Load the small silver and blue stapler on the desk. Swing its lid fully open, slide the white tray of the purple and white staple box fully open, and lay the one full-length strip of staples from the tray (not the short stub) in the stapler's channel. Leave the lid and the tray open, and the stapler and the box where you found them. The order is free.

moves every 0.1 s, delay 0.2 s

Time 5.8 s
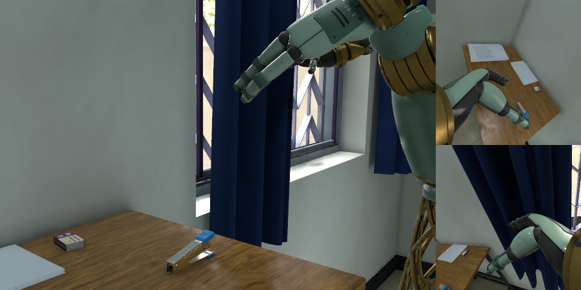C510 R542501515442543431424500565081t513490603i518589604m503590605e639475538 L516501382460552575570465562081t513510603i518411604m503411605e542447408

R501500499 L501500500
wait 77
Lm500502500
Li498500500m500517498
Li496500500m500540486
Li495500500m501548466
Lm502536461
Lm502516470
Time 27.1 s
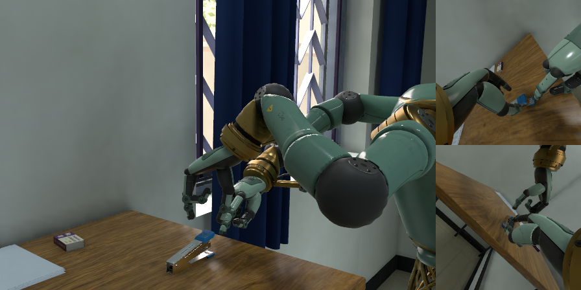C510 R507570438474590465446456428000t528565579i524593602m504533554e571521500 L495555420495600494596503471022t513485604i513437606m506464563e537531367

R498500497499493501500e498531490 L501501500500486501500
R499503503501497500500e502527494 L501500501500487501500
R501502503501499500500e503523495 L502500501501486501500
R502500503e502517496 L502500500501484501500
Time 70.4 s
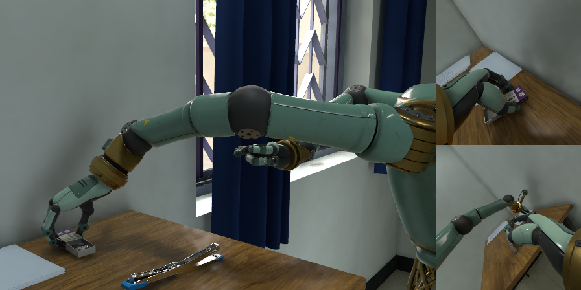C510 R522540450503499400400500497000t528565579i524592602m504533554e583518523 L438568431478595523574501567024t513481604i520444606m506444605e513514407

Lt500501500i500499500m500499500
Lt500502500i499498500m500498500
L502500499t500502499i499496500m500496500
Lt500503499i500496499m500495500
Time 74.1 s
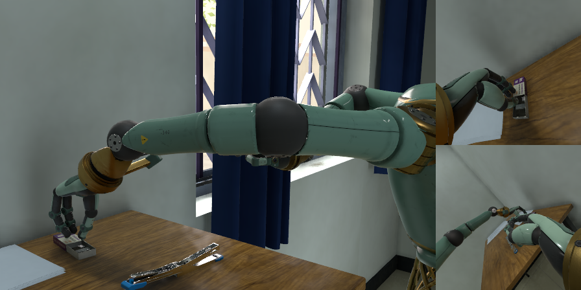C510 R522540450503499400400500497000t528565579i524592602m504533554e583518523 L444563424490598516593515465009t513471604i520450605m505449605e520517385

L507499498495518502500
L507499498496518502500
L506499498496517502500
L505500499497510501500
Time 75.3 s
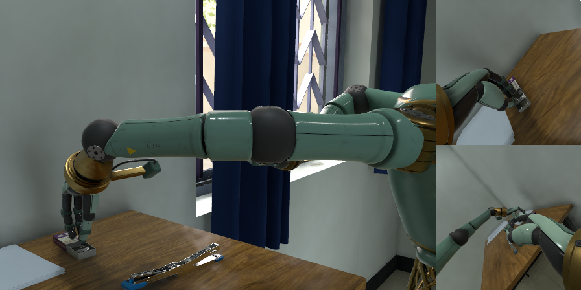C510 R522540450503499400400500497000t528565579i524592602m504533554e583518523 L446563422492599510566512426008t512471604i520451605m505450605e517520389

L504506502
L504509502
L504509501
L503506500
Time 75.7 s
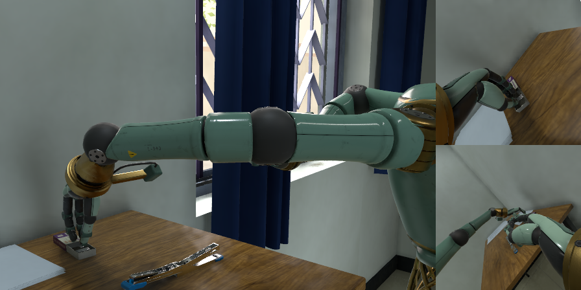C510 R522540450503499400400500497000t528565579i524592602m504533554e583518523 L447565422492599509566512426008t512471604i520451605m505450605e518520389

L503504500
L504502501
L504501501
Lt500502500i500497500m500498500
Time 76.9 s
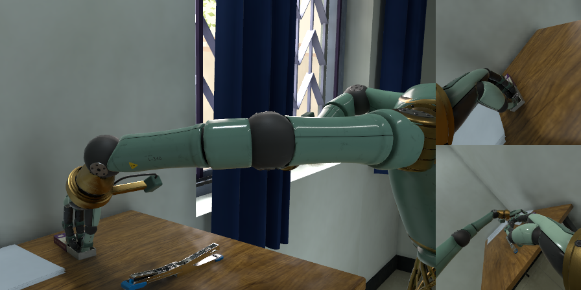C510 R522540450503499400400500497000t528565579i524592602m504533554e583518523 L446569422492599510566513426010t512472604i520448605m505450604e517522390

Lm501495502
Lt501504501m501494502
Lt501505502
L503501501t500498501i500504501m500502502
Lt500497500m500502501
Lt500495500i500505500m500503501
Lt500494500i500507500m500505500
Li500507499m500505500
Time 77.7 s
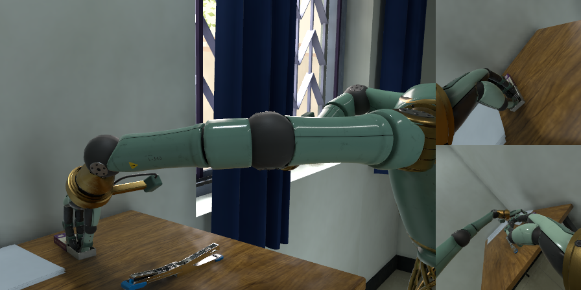C510 R522540450503499400400500497000t528565579i524592602m504533554e583518523 L446568422492599510567513426010t513472605i520449606m506450605e517522390

Lt500498499i500502499m500501499
Lt501494497i499502498m500502498
Lt501491497m499502498
Lt501491497i499502499m499503499
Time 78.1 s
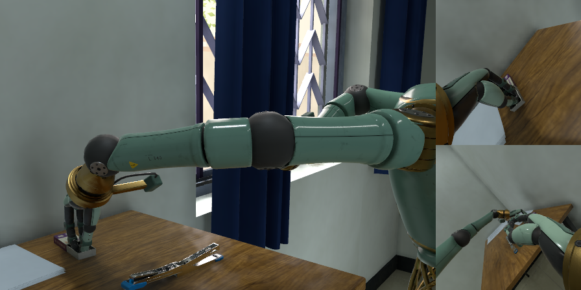C510 R522540450503499400400500497000t528565579i524592602m504533554e583518523 L446568423492599510567512426003t512469606i520455606m506454606e517522390

Li499503499
Li500503499m500503499
hold
hold
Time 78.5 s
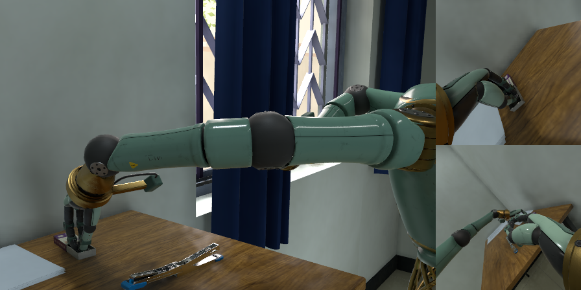C510 R522540450503499400400500497000t528565579i524592602m504533554e583518523 L446568423492599510566513426000t513464603i519456605m505454605e517522390

L503497500
L503492500t500497499
L503485500i499501500
L504481501
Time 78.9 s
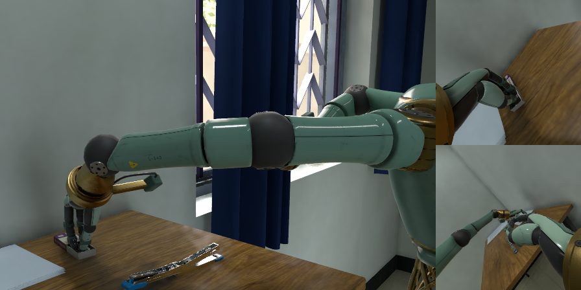C510 R522540450503499400400500497000t528565579i524592602m504533554e583518523 L446568423492599509567512426000t513465603i520457604m505454605e517522390

L504487501m500502499
L504495500t500498499
hold
hold
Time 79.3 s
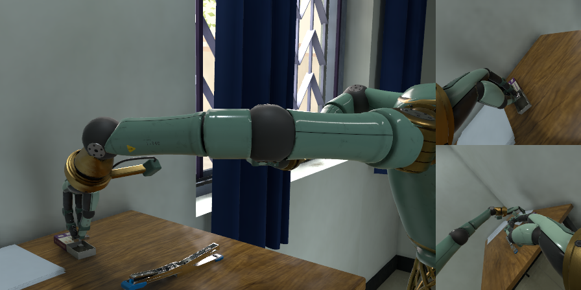C510 R522540450503499400400500497000t528565579i524592602m504533554e583518523 L446563423492599510566512426000t513465603i519456605m505454605e517519390

Lt501498500
hold
L505499502
hold
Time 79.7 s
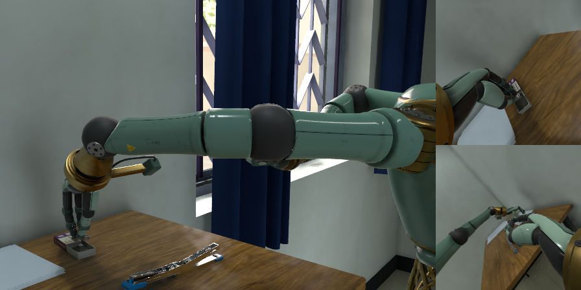C510 R522540450503499400400500497000t528565579i524592602m504533554e583518523 L446562422492599510566512426000t512465603i519457605m505454605e517519390

hold
hold
L510495499499500498500
L517490498498499496500
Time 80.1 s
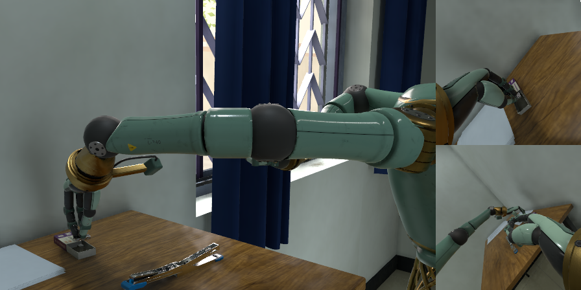C510 R522540450503499400400500497000t528565579i524592602m504533554e583518523 L447562423492599509566512426000t513465604i519457605m505455605e518519389

L521489497498499495500
L524491497498499494500
L529494496497499492500
L533497495496498491500
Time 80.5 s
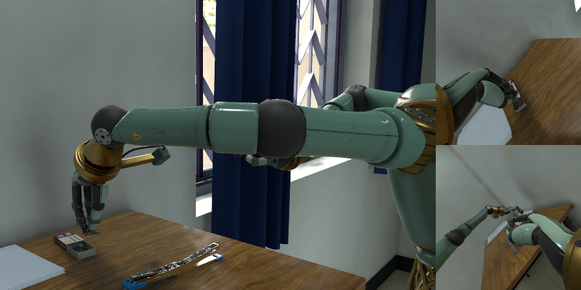C510 R522540450503499400400500497000t528565579i524592602m504533554e583518523 L452559422497600507568508427000t513465604i519457605m505455605e520517385

L535498494496498491500
L536498494497499491500
L536498494497499491500
L535498495496499491500
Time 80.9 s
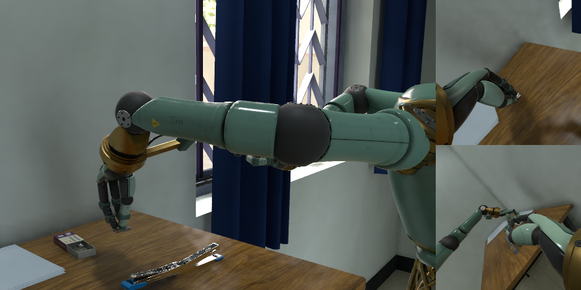C510 R522540450503499400400500497000t528565579i524592602m504533554e583518523 L463558420507600503570497428000t513465604i519457605m505455605e525518377

L534498495496499490500
L534499494496498490500
L532500494497498491500
L528502495497499493500
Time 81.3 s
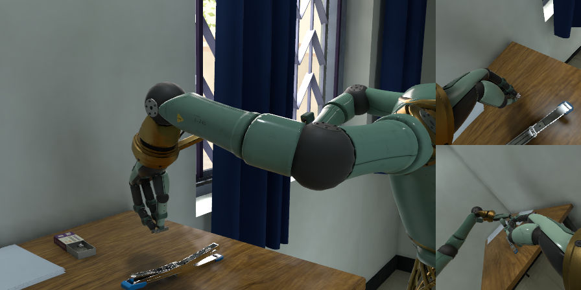C510 R522540450503499400400500497000t528565579i524592602m504533554e583518523 L479557417521598498570483431000t513465604i519457605m505455605e530523372

L521505497498500494500
L516507498498500495500
L513509498499500496500e504501496
L511509499499500497500
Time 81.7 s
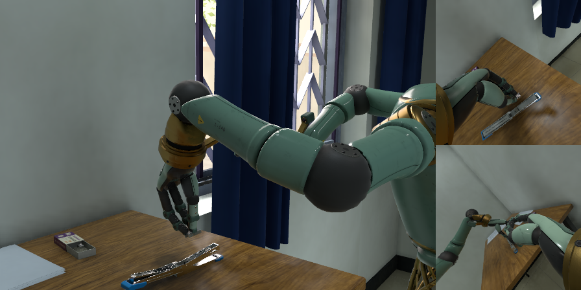C510 R522540450503499400400500497000t528565579i524592602m504533554e583518523 L490558415529595494570475433000t513465604i519457605m505455605e533528369

L507506499
hold
L502499500
hold
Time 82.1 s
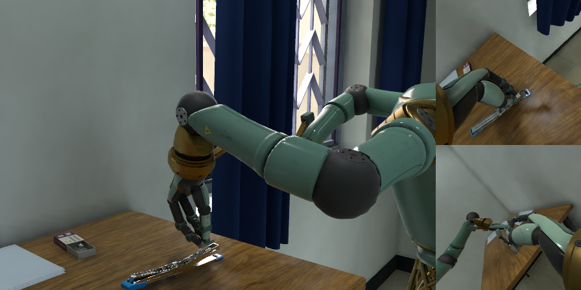C510 R522540450503499400400500497000t528565579i524592602m504533554e583518523 L495562414535594493569470434000t513465604i519457605m505455605e535529368

hold
L500502500499498500500
L499504499498496501500
L500504499
L501503500
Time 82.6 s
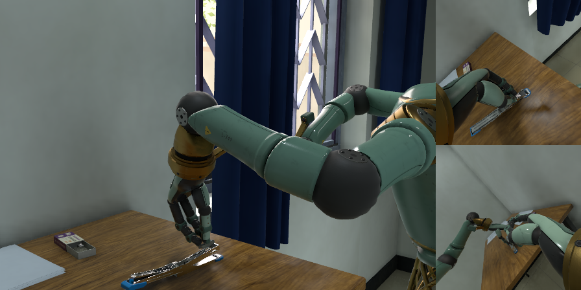C510 R522540450503499400400500497000t528565579i524592602m504533554e583518523 L494562414535593493569469435000t513465604i519457605m505455605e535529368

hold
hold
hold
hold
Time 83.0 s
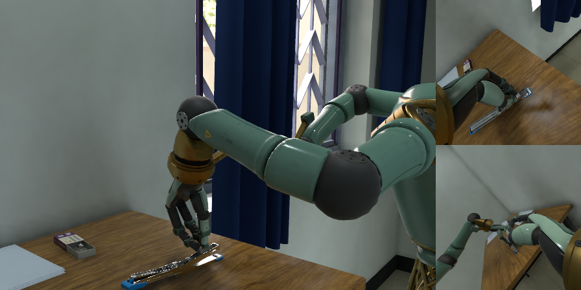C510 R522540450503499400400500497000t528565579i524592602m504533554e583518523 L494563414534594492571469437000t513465604i519457605m505455605e535530367

hold
L500500500
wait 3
L501499500501499502500
L501499500503499503500
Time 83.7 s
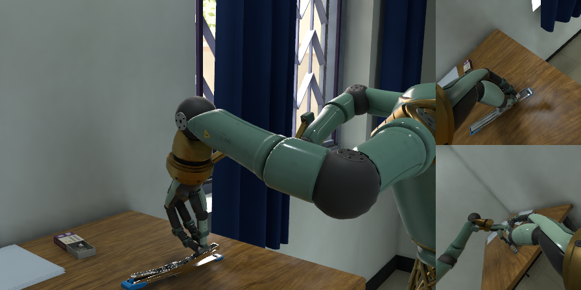C510 R522540450503499400400500497000t528565579i524592602m504533554e583518523 L493563414534594492571469437000t513465604i519457605m505455605e535529368

L502500500506499505500
L503500499508499508500
L504499498508499509500
L504499498508499508500
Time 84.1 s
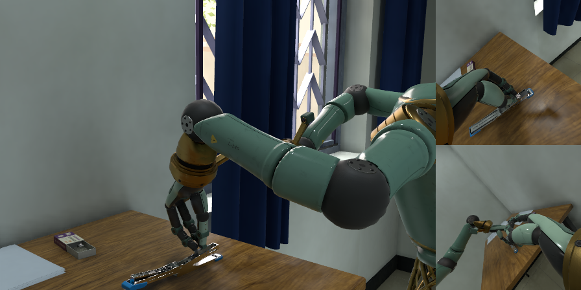C510 R522540450503499400400500497000t528565579i524592602m504533554e583518523 L493564414529596499574477436000t513465604i519457605m505455605e537532366

L503500498508498508500
L503500499509498508500
L504500499508499508500
L504500498506499507500
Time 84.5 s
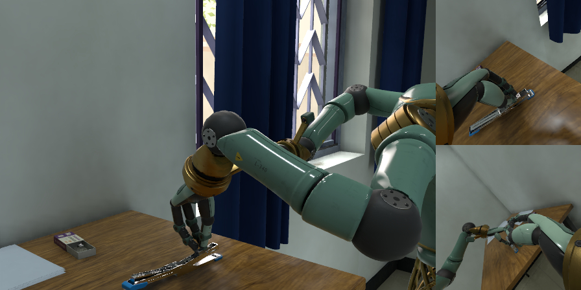C510 R522540450503499400400500497000t528565579i524592602m504533554e583518523 L494564413517598510577493436000t513465604i519457605m505455605e544539364

L503500499504499504500
hold
hold
L501500500t501494498i500502499m500503499
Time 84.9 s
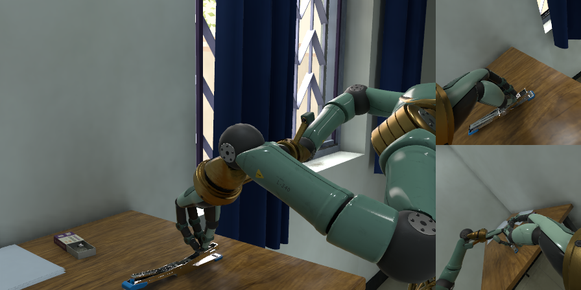C510 R522540450503499400400500497000t528565579i524592602m504533554e583518523 L494564413507598520578507438000t513465604i519457605m505455605e551545363

Lt501489496i499505498m499505498
Lt501494497i500502499m500502498
Lt500502499i500496500m500498499
Lt500508501i501491501m500495500
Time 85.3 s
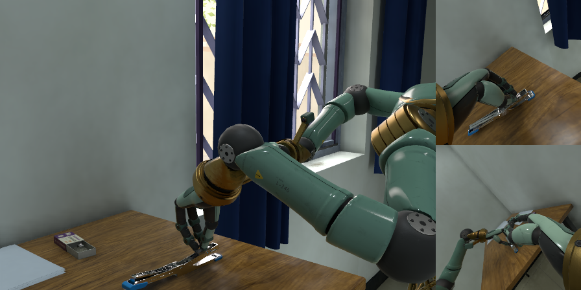C510 R522540450503499400400500497000t528565579i524592602m504533554e583518523 L494564413508598520578506438000t513464604i519457604m505454605e551545363

Lt500509501m500494501
hold
Lm500498500
hold
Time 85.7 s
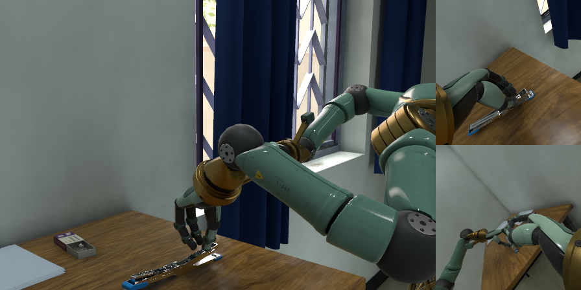C510 R522540450503499400400500497000t528565579i524592602m504533554e583518523 L494564413508598519578506438009t512471604i520450605m505449605e551545363

hold
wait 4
L501496500
L501492500t500502500i500497500m500498500
L501487499501500501500
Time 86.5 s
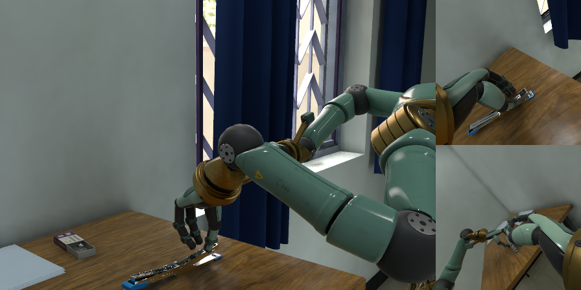C510 R522540450503499400400500497000t528565579i524592602m504533554e583518523 L494564413508598519578506438012t513473604i520449605m505448605e551545363

L500482497502500502500t500504500i500495500m500496500
L498476492503499505500t500510500i500490500m500490500
L496470488505498507500t500504500i500496500m500496500
L495468486506498507500t500510500i500491500m500490500
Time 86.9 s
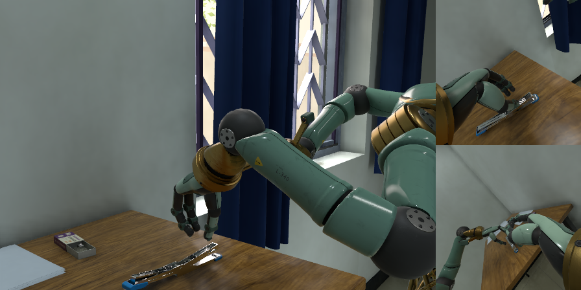C510 R522540450503499400400500497000t528565579i524592602m504533554e583518523 L493557412505598521578509438018t512476604i520445605m505445605e549544363

L495470487506498507500m500494500
L497481492504499505500
hold
hold
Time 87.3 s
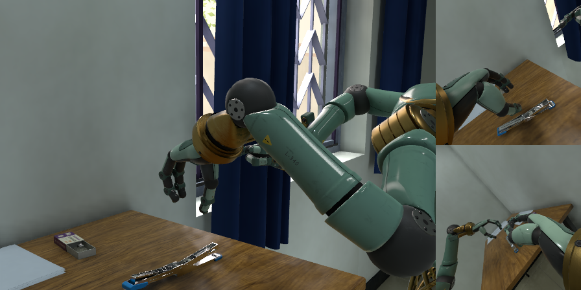C510 R522540450503499400400500497000t528565579i524592602m504533554e583518523 L491545407495596529578522441035t512484604i520436606m505436605e549543363

hold
hold
L502499500
hold
